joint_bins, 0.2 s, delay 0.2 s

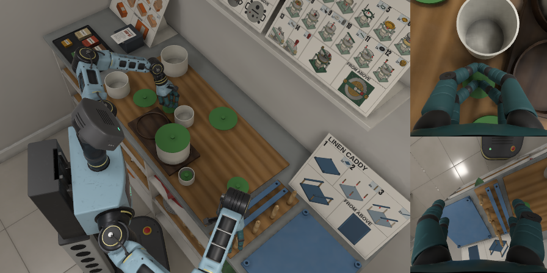R joints 102 61 -80 112 -77 106 143, 420 -248 275, 0 0 -100, 0 100 0, 112, tips 19 -66 131, 19 66 131, -19 66 131, -19 -66 131. L joints 69 104 -94 102 -66 53 -156, 370 479 50, 26 -32 -91, -78 -63 0, 0, tips 19 3 130, 19 -6 131, -19 -7 132, -19 8 131. Torso joints 678. Base. Camera 189 -650 1492, 17 53 -83, 97 -25 4

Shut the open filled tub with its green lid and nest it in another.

128 128 128 128 128 128 128 255 128 128 128 128 128 128 128 128 128 128 128 128 138 133 143 141 122 145 154 0 128 128 128 128 128 128 128 128 128 128 128 128 128 128 128 128
